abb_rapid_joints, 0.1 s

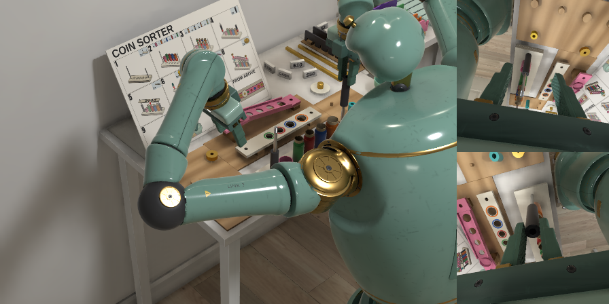R joints 126 35 -77 125 -104 123 142, 372 -112 204, -2 0 -100, -100 0 2, 19. L joints 131 75 -82 129 164 -113 9, 373 249 218, 0 -34 -94, 100 0 0, 55. Torso joints 182. Base. Camera -605 1068 1241, 59 -49 -64, -64 -77 0
T_ROB_R: MoveAbsJ [126.5,34.5,-77.2,125.3,-103.8,123.1,142.4], vmax, fine, tool0;
T_ROB_R: g_MoveTo 19.3;
T_ROB_L: MoveAbsJ [131.3,75.0,-81.8,129.2,164.4,-113.5,8.9], vmax, fine, tool0;
T_ROB_L: g_MoveTo 55.2;
Set_torso [181.7];
Set_base [0.0,0.0,0.0];

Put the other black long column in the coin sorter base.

T_ROB_R: MoveAbsJ [125.7,34.4,-77.4,125.9,-104.3,122.5,143.1], vmax, fine, tool0;
T_ROB_R: g_MoveTo 16.5;
Set_base [0.0,0.1,0.0];
